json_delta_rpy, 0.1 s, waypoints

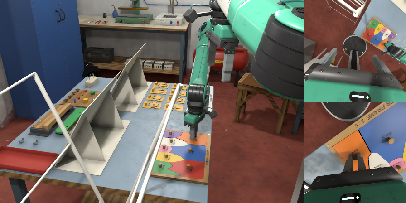R 344 -281 27, 0 0 -100, 67 75 0, 13. L 396 64 472, 0 0 -100, 0 -100 0, 110. Base. Camera 666 756 735, -12 -89 -45, -99 13 0

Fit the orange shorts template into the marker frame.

{"right": {"position": {"x": 0.2, "y": 0.2, "z": 0.0}, "rotation": {"roll": 0.2, "pitch": -0.1, "yaw": 0.0}, "grip": 0.33}, "left": {"position": {"x": -0.2, "y": -0.5, "z": 0.2}, "rotation": {"roll": 0.2, "pitch": 0.1, "yaw": 0.0}}}
